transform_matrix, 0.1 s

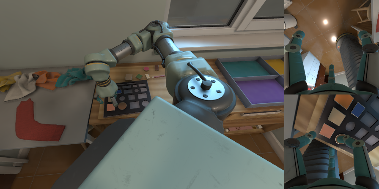R 378 -203 97, 0 1 -100, -70 -71 0, 52, tips 0 -53 146, 22 12 146, -21 13 146. L 426 511 342, -1 0 -100, 70 -71 0, 142, tips 0 82 147, 71 -41 147, -71 -41 147. Base. Head -53 55. Camera 69 -56 598, 34 -45 -82, -80 -60 0
right matrix: 0.710 -0.705 -0.001 0.378 -0.705 -0.710 0.007 -0.203 -0.006 -0.005 -1.000 0.097; gripper: 0.052; thumb: 0.000 -0.053 0.146; index: 0.022 0.012 0.146; middle: -0.021 0.013 0.146
left matrix: 0.712 0.702 -0.006 0.426 0.702 -0.712 -0.002 0.511 -0.006 -0.002 -1.000 0.342; gripper: 0.142; thumb: 0.000 0.082 0.147; index: 0.071 -0.041 0.147; middle: -0.071 -0.041 0.147
base: 0.000 0.000 0.000
head: -0.922 0.965

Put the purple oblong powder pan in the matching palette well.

right matrix: 0.710 -0.705 -0.003 0.380 -0.705 -0.710 0.006 -0.201 -0.006 -0.002 -1.000 0.097; gripper: 0.053; thumb: 0.000 -0.054 0.147; index: 0.022 0.012 0.147; middle: -0.022 0.013 0.146
left matrix: 0.712 0.702 -0.007 0.428 0.702 -0.712 -0.004 0.513 -0.008 -0.002 -1.000 0.340
base: -0.007 -0.006 -0.005
